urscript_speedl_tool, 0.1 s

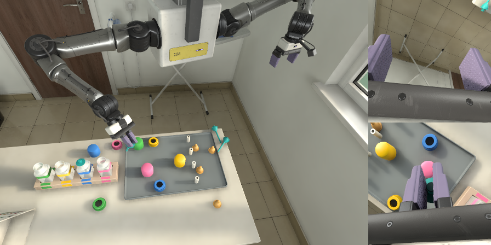R -175 695 485, 54 71 -45, -63 -1 -78, 12. L 478 512 836, 0 100 0, -92 0 -40, 94. Base. Camera 940, 4 76 65, 100 -5 0

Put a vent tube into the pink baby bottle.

speedl(in_tool([-0.012, 0.141, -0.108, -0.93, 0.42, 0.78]), a=5) # right
rq_move(234) # right
speedl(in_tool([0.000, 0.000, 0.000, 0.00, 0.00, 0.00]), a=5) # left
rq_move(0) # left
set_base([0.000, 0.000, 0.00])
